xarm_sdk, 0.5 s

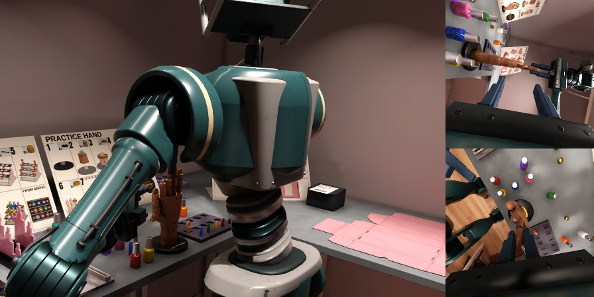R 350 -106 237, 0 0 -100, 98 -21 0, 16. L 291 43 183, 38 -93 0, 0 0 100, 56. Base. Camera -479 772 527, 58 -79 -18, -79 -60 7
right.set_servo_cartesian([350.0, -106.2, 236.6, 179.8, -0.2, 78.0])
right.set_gripper_position(125)
left.set_servo_cartesian([290.7, 43.3, 182.5, 90.1, 0.0, 22.2])
left.set_gripper_position(433)
base.move(0.0, 0.0, 0.0)

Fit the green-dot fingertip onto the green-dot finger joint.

right.set_servo_cartesian([349.8, -106.1, 230.2, 179.8, -0.2, 78.0])
right.set_gripper_position(64)
left.set_servo_cartesian([290.6, 43.2, 182.8, 90.1, 0.0, 22.2])
